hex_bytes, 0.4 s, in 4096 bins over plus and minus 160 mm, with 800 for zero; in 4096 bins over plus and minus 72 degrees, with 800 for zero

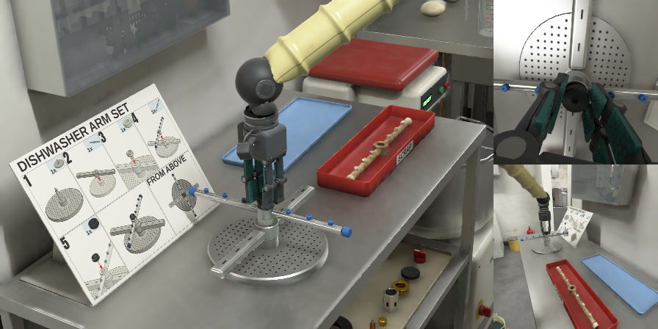R -8 773 1384, 0 100 0, -72 0 69, 31. Camera 906, -3 46 89, 100 6 0

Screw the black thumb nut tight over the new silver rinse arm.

7FA7FA7F98038047F89D8
